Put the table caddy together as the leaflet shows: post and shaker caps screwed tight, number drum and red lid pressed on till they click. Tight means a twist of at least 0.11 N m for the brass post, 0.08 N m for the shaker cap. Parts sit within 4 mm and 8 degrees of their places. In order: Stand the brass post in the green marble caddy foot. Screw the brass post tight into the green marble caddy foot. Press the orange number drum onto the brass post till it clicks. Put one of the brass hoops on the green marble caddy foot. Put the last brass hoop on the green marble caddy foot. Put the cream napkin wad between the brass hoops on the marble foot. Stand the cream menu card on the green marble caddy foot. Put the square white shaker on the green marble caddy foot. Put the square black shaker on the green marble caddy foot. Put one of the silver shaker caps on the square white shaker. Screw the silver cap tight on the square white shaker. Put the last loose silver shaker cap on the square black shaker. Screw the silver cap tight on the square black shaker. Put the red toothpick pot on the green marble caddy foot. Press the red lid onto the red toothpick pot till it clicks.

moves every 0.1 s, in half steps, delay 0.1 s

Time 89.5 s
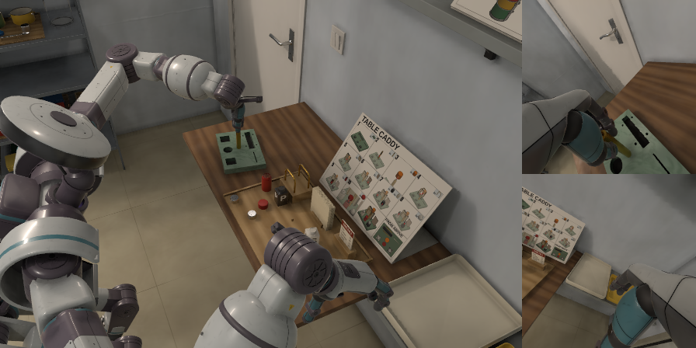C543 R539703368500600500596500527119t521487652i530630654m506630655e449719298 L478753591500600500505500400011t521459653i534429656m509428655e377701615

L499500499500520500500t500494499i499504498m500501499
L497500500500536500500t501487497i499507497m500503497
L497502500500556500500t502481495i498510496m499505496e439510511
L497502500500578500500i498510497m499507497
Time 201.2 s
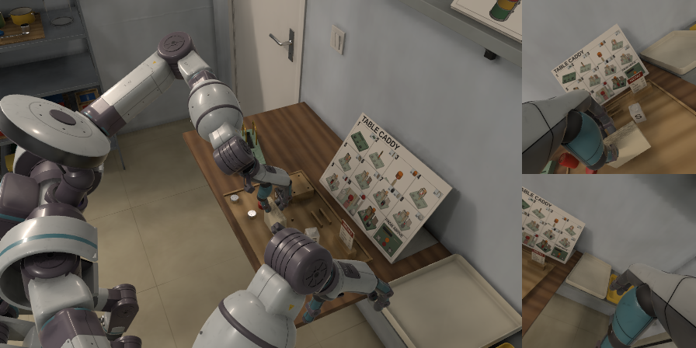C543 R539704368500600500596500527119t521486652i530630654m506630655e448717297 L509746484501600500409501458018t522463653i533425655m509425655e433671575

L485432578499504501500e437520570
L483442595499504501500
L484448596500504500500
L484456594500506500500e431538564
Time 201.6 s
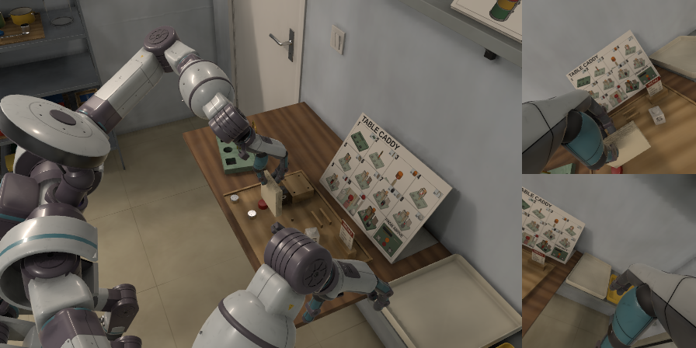C543 R539703368500600500596500527119t521486652i530630654m506630655e448717297 L506733503501600500408500460018t522463653i533425655m509425655e418674590

L485462592501506501500e431540562
L484468599501504501500
L483464603500504500500
L481462605500504500500e416518546
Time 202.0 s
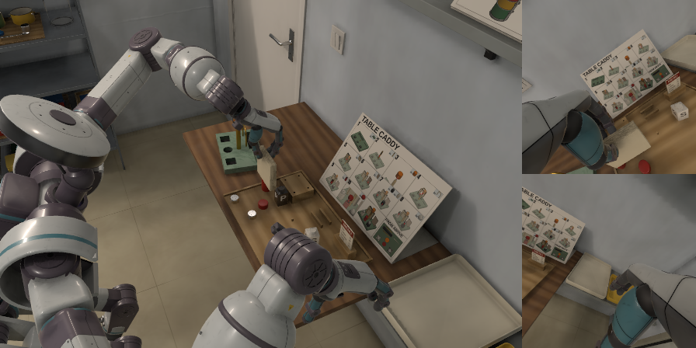C543 R539704368500600500596500527119t521486652i530630654m506630655e448717297 L502725524500600500407500464018t522463653i533425655m509425655e402681602

L480458603500504500500
L477460603500506500500e428536536
L479462605e434542533
L479466608501504501500e434530528
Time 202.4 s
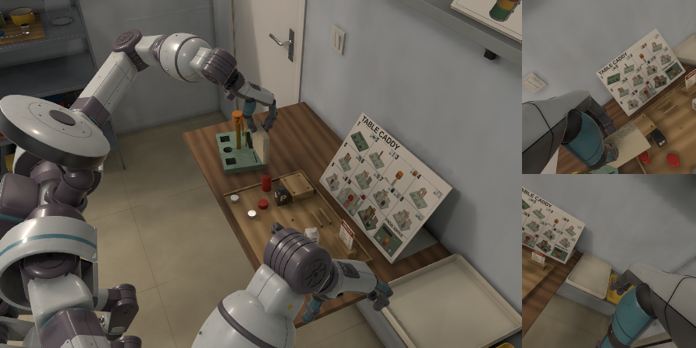C543 R539704368500600500596500527119t521486652i530630654m506630655e448717297 L498716546501600500405501468018t522463653i533425655m509425655e385688610

L480464606501506501500e434518522
L479466605500506500500e438518518
L478468602500504500500e444518515
L481478605500504500500e446516512
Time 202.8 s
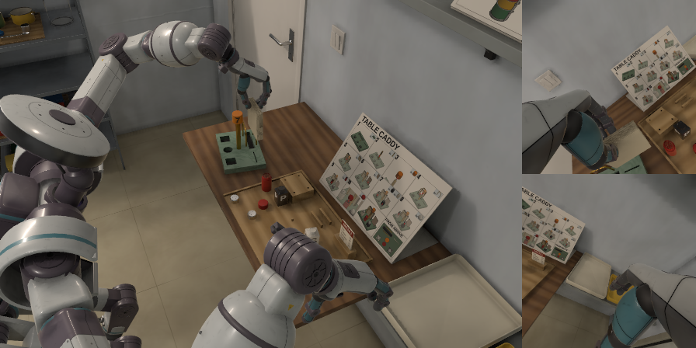C543 R539703368500600500596500527119t521486652i530630654m506630655e448717297 L493709569500600500404500472018t522463653i533425655m509425655e372692615

L483490606500504500500e451518510
L483504606500504500500e451524510
L481518605500504500500e452526509
L483538598503504500500e453528508
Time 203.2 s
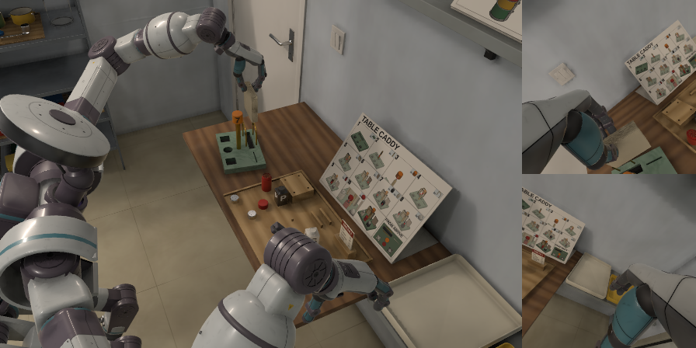C543 R539704368500600500596500527119t521486652i530630654m506630655e448717297 L489709592500600499403500475018t522463653i533425655m509425655e361697617

L485556584503504500500
L489570557500504500500
L495576531
L497568514
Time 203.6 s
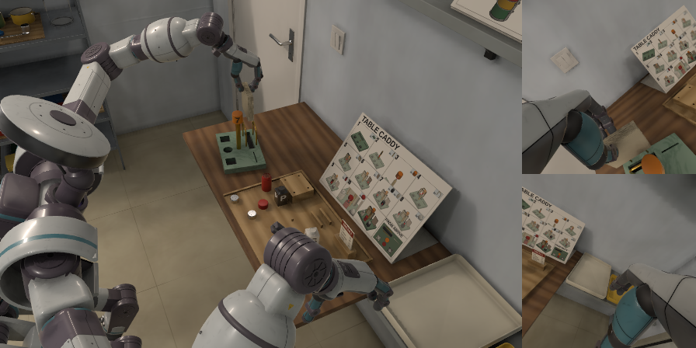C543 R539703368500600500596500527119t521486652i530630654m506630655e448717297 L487723605500600499403500478018t522463653i533425655m509425655e354703618

L500552506501500499500
L500528503
L500510500
hold
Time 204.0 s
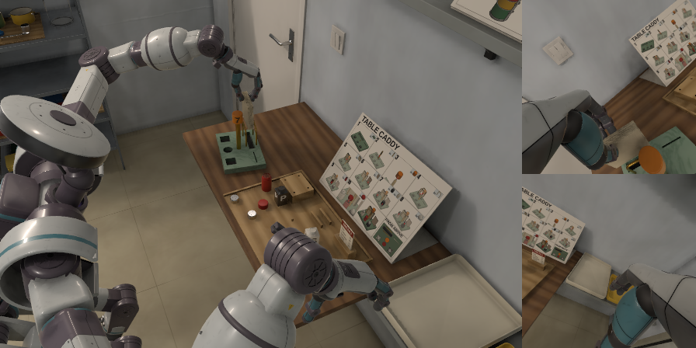C543 R539703368500600500596500527119t521486652i530630654m506630655e448717297 L487730606501600500403501478018t522463653i533425655m509425655e352706618

hold
L503512500
L504528501
L504546501
L503556500
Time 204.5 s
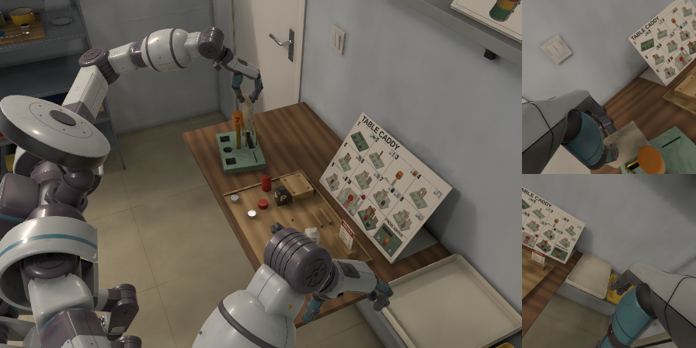C543 R539704368500600500596500527119t521486652i530630654m506630655e448717297 L488734606501600500403501478018t522463653i533425655m509425655e351707618

L500564500e484510499
L499564501e486508500
L499552501e489508500
L500538500
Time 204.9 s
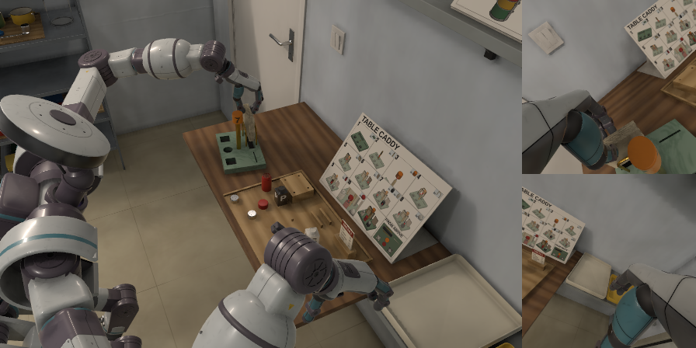C543 R539703368500600500596500527119t521486652i530630654m506630655e448717297 L488748607500600500403500478018t522463653i533425655m509425655e349709618

L500518500
hold
hold
Lt499490497m500506497
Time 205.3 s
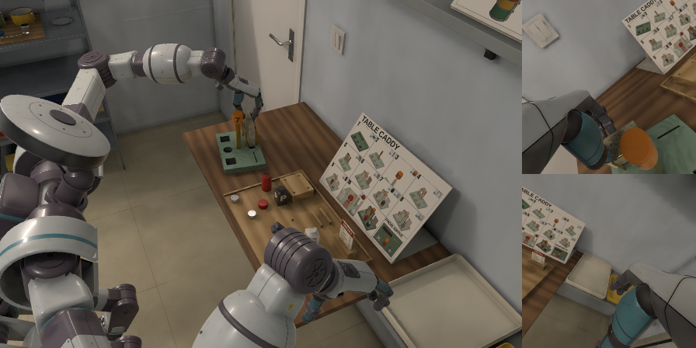C543 R539704368500600500596500527119t521486652i530630654m506630655e448717297 L488751607501600500403501478018t522463653i533425655m509425655e349710618

hold
L503502500
L503504500
L501508499
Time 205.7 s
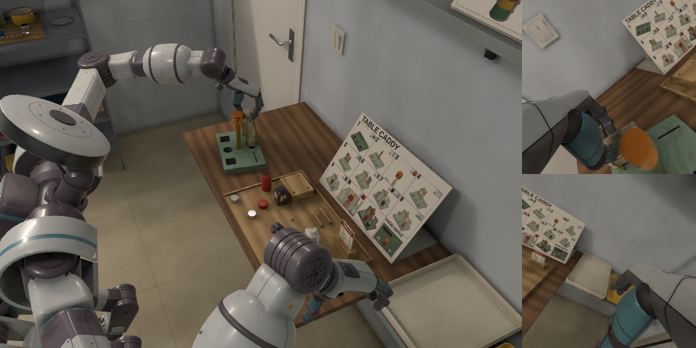C543 R539704368500600500596500527119t521486652i530630654m506630655e448717297 L488752607501600500403501478018t521463653i533425655m509425654e349710618

L500510500
L500512500
L501510499
L501512499
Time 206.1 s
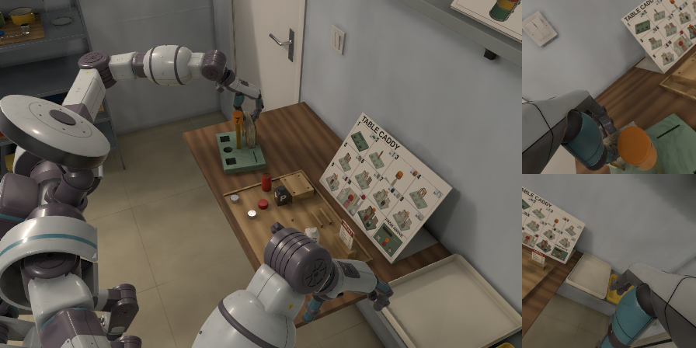C543 R539703368500600500596500527119t521486652i530630654m506630655e448717297 L488754606501600500403501478018t521463653i533425655m509426654e349710618

L501514501
L501500501
L500498503
hold
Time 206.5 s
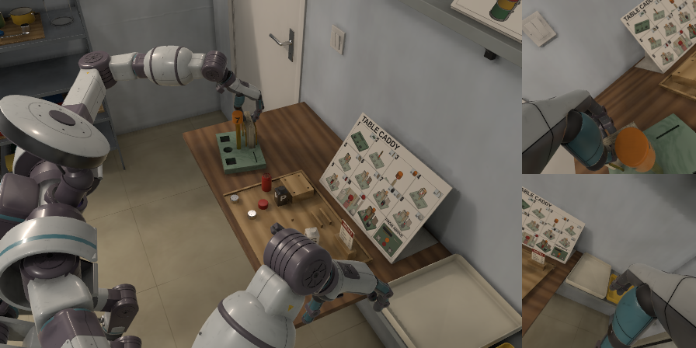C543 R539704368500600500596500527119t521486652i530630654m506630655e448717297 L489754606501600500403501478018t521463653i533425655m509426654e349710618

hold
hold
hold
L500490500
L500482500
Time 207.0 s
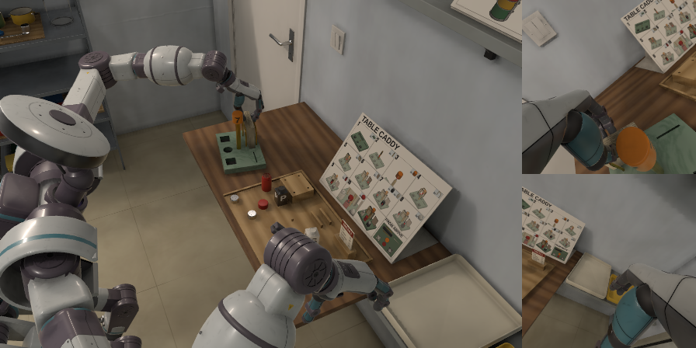C543 R539704368500600500596500527119t521486652i530630654m506630655e448717297 L488754606501600500403501478018t521463653i533425655m509426654e349710618

L500486500
hold
hold
L500500500497500500500
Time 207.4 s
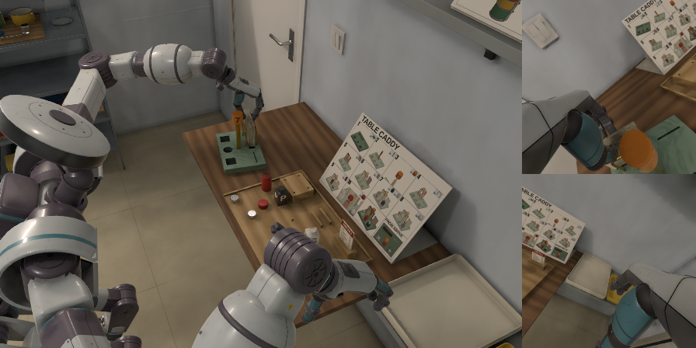C543 R539704368500600500596500527119t521486652i530630654m506630655e448717297 L488752606501600500403501478018t521463653i533425655m509426654e349710618

L501500501494500500500
L501502501491500497500
L501506501
L500510503
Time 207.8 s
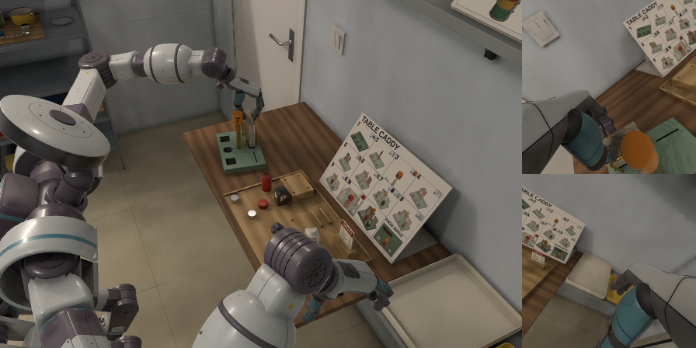C543 R539704368500600500596500527119t521486652i530630654m506630655e448717297 L489752606502600496402501478018t521463653i533425655m509426654e349710618

L501512501
L501512501
L500512500
L500512500t501490498
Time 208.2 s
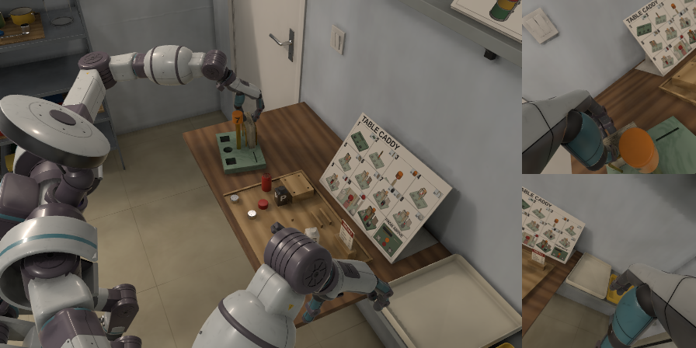C543 R539704368500600500596500527119t521486652i530630654m506630655e448717297 L489755607502600496403501478018t521463653i533425655m509426654e349711618

L500512500
L500512500
L500510500
L500510500
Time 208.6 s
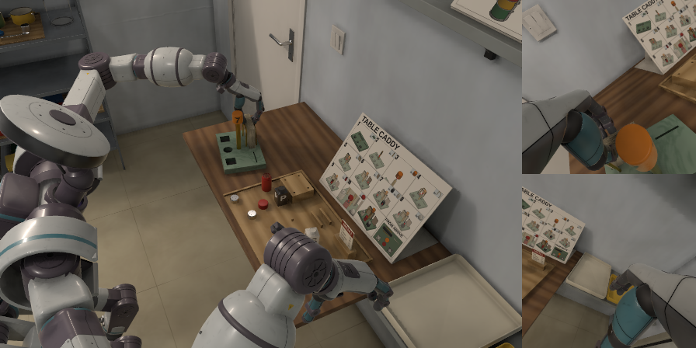C543 R539703368500600500596500527119t521486652i530630654m506630655e448717297 L489757607502600496403501478018t521464653i533425655m509426654e349711618

hold
L501500501
hold
L500502500
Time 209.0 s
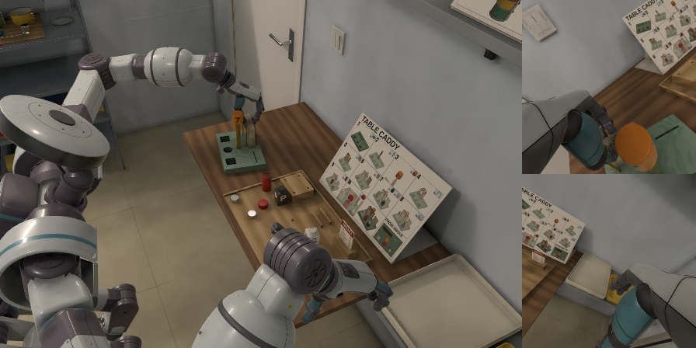C543 R539704368500600500596500527119t521486652i530630654m506630655e448717297 L489757607502600496403501478018t521463653i533425655m509426654e349711618

hold
hold
hold
L501502499500502500500t501491498m499504499
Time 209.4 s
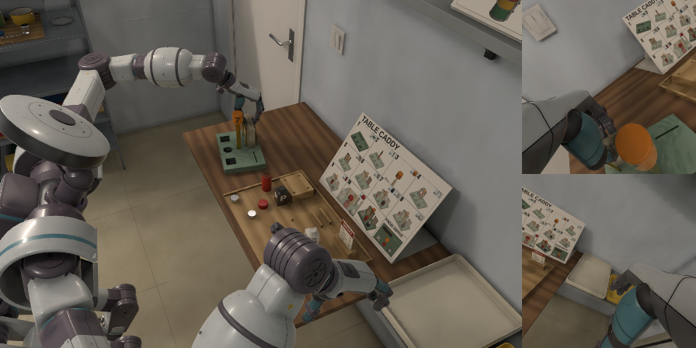C543 R539703368500600500596500527119t521486652i530630654m506630655e448717297 L489757607502600496403501478018t521464653i533425655m509426654e349711618

L500500500t500496499i500502499m500502499
L500500500t500501500i500499500m501500500
Lm500499500
Li500499500m500499500
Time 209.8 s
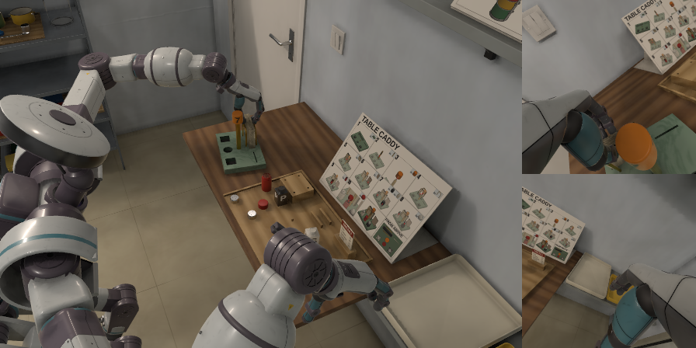C543 R539704368500600500596500527119t521486652i530630654m506630655e448717297 L489757607502600496402501479021t521465653i533424655m510425654e349711618

L501494501t500501500i500499500m500499500
L501478501t500502500i500497500m500497500
L500458500t500506500i500493500m500492500
L497438500500498500500i500491500m500491500
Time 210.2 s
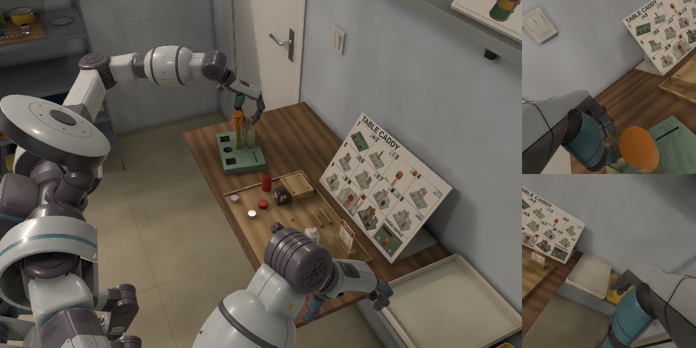C543 R539704368500600500596500527119t521486652i530630654m506630655e448717297 L489752607502600496402501479027t521468653i533421655m509421654e349711618

L501422496t500503500
L514416474t500499500i500497500
L528422449501498501500t500499500e548470497
L542446429501496501500e561466495
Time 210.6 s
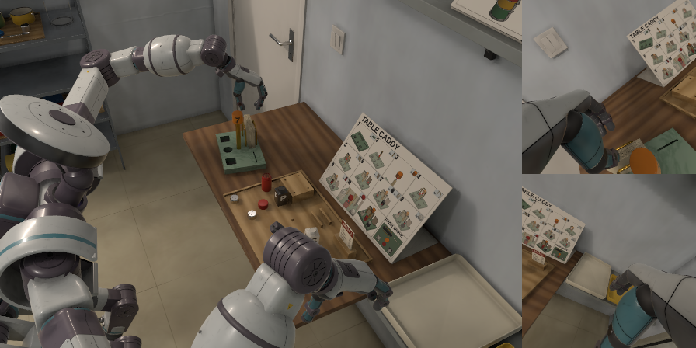C543 R539703368500600500596500527119t521486652i530630654m506630655e448717297 L491735602502600496403501477035t521470653i533414655m509415654e355707618

L553472417501496501500
L556494409501496501500
L557500405501496501500
L556502403500496500500e579482485
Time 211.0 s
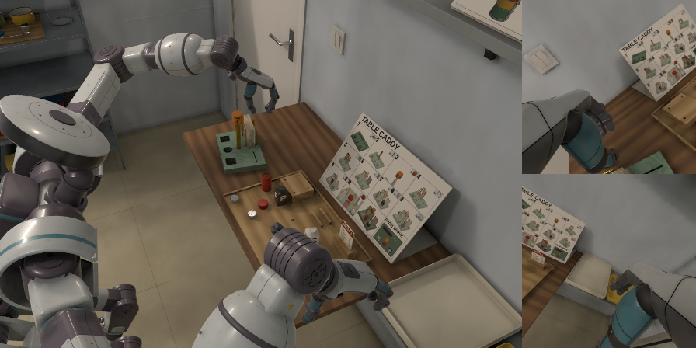C543 R539704368500600500596500527119t521486652i530630654m506630655e448717297 L503732583501600497403500474035t521470653i533414655m509415654e371702616

L554504402501496499500e580478481
L551506402501496499500e582478476
L548506402500496500500e582480474
L546504405500496500500e583482469
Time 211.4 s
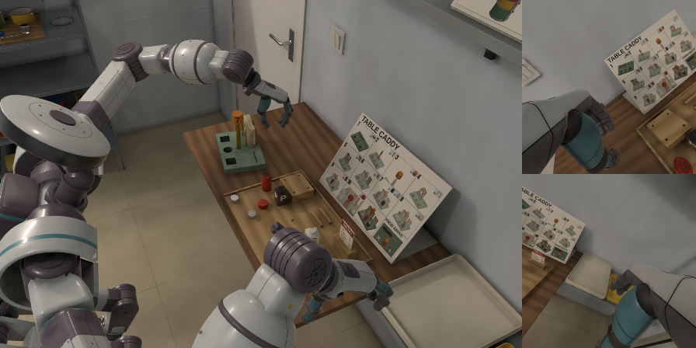C543 R539704368500600500596500527119t521486652i530630654m506630655e448717297 L514733561501600497404500471035t521470653i533414655m509415654e388698611

L547498403e584482465
L550498403503496500500e586482461
L551498402e586478455
L550502403500496500500e586480450
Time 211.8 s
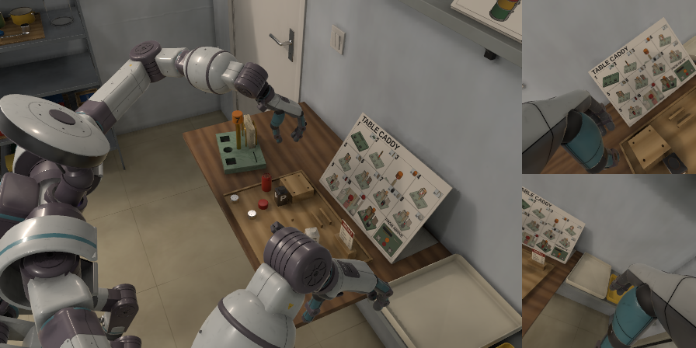C543 R539704368500600500596500527119t521486652i530630654m506630655e448717297 L525733540501600498405500468035t521470653i533414655m509415654e407693603

L551500405500496500500e581484448
L550502406500496500500e583484441
L551502405501496499500e581486437
L550502406501496499500e577484433
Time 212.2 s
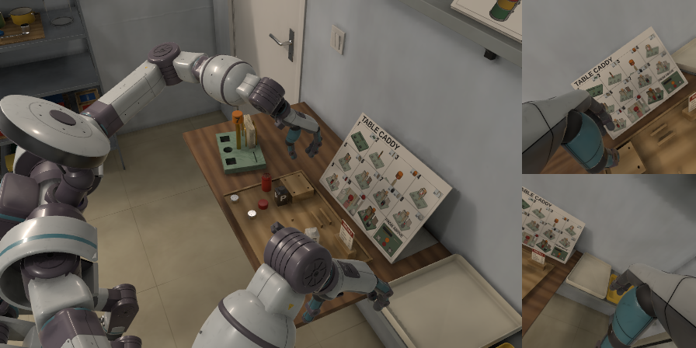C543 R539704368500600500596500527119t521486652i530630654m506630655e448717297 L534733523500600498406500466035t521470653i533414655m509415654e421690594

Re500502500 L550504406
L551506405501496499500
L555504400501496499500
L555508400501496501500
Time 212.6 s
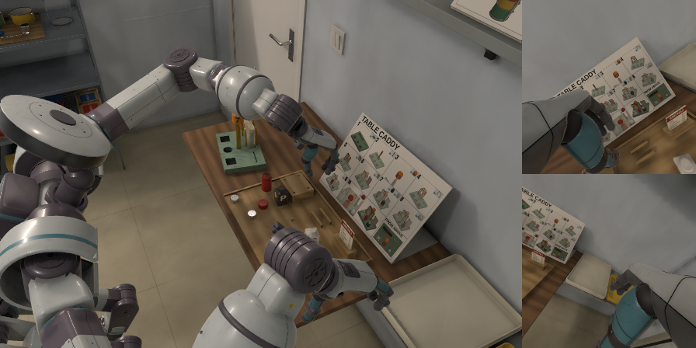C543 R539703368500600500596500527119t521486652i530630654m506630655e448717297 L547734499500600499407500462035t521470653i533414655m509415654e441687573

L557506402500496500500e568498407
L553508403501496499500e561496406
L550510406e554498407
L543524416501498499500e544510420
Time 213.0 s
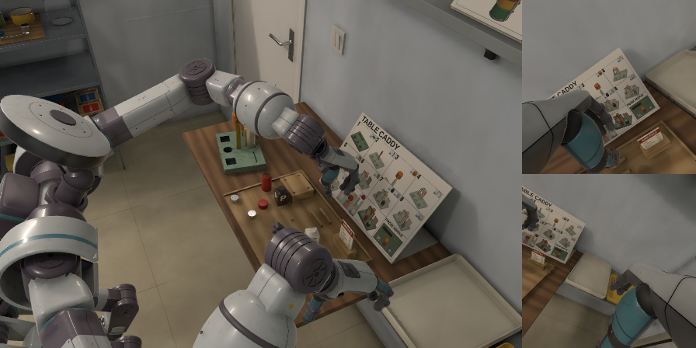C543 R539704368500600500596500527119t521486652i530630654m506630655e448717297 L558736478499600500408499460035t521470653i533414655m509415654e455687553

L536540429e537516430
L525548454
L514548480
L506526497
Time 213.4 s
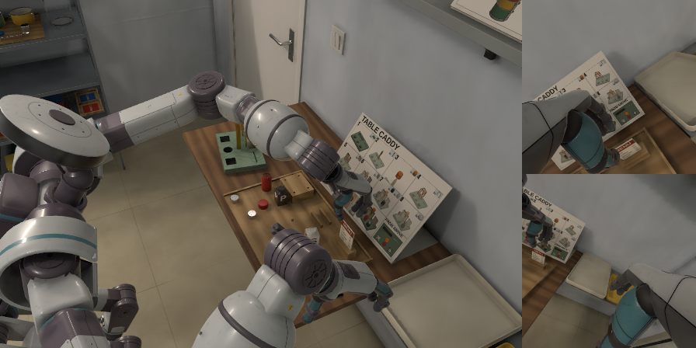C543 R539704368500600500596500527119t521486652i530630654m506630655e448717297 L564745467499600500409499459035t521470653i533414655m509415654e461691542

hold
hold
hold
L503526497t500498500i500502500m500501500
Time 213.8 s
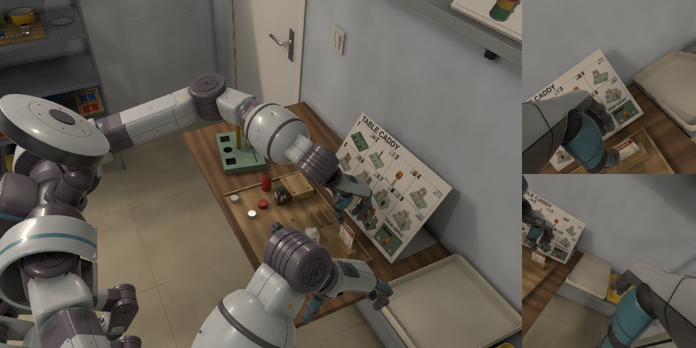C543 R539703368500600500596500527119t521486652i530630654m506630655e448717297 L564746467500600500409500459035t521470653i533414655m509415654e461692542

L506550497t500494500i500505500m500504500
L506566497i500505500e507532499
Re500500500 L506566497t500496500i500504500m500504500e507526496
L503558497t500497499m500501500
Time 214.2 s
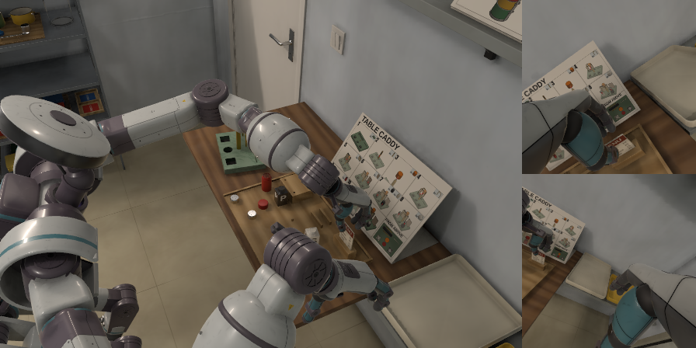C543 R539704368500600500596500527119t521486652i530630654m506630655e448717297 L565756467500600500409500459026t521465653i533419655m509418654e462697542

L499538499t500499500
L496524499t500499500i500501500m499500500
L500508500t500496499i500503499m499502499
Lt499500500i500501500m500500501
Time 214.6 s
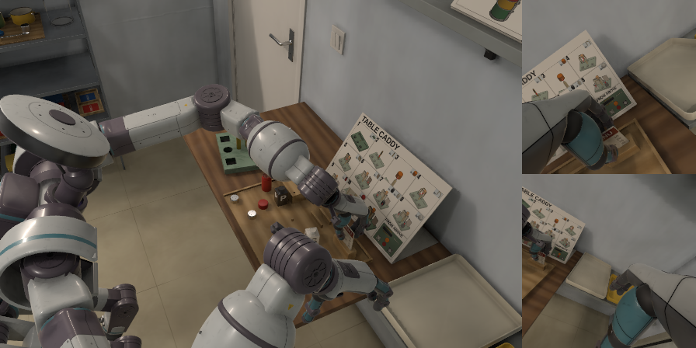C543 R539703368500600500596500527119t521486652i530630654m506630655e448717297 L565764466500600500409500459022t522462653i533421655m509419654e463701542

Lt500501500i500499500m500501500
L499500501t500501501i500500501
L496500504t500497500i500505500m500504500
L496502507t500496500m500504500
L497502506t500495500i500506499m500504500
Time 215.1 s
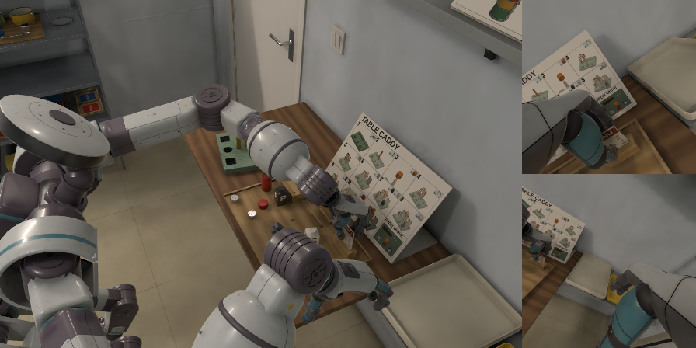C543 R539704368500600500596500527119t521486652i530630654m506630655e448717297 L565764467500600500409500459018t521461653i534424655m509422654e463701543

L497502503t500496500i500505500m500505500
Lt500496500i500504500
L499500501t500496500i500504500m500505500
Lt500496500i500505500m500505500
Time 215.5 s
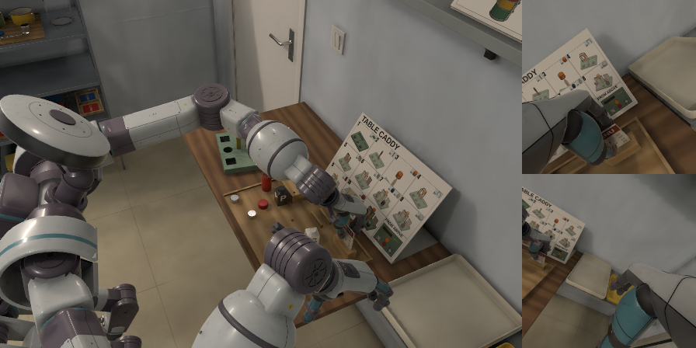C543 R539704368500600500596500527119t521486652i530630654m506630655e448717297 L564764468500600500409500459007t522456653i534430655m509427654e462701543

L501500501t500496500i500505500m500505500
Lt500498500i500501500m500505500
L500500500t500498499i500502499m500500499
Lt500492497i499504498m500502498
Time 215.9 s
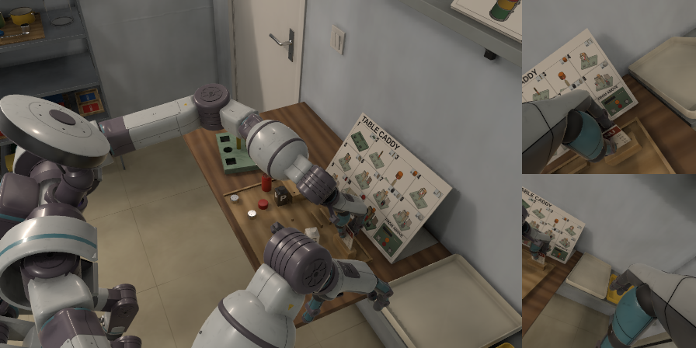C543 R539704368500600500596500527119t521486652i530630654m506630655e448717297 L564764468500600500409500459001t522454654i534433655m509433655e462701543

Lt501487495i498507497m500504497
Lt501486495i498508497
Lm499505498
L500498500t501488496
L499482501
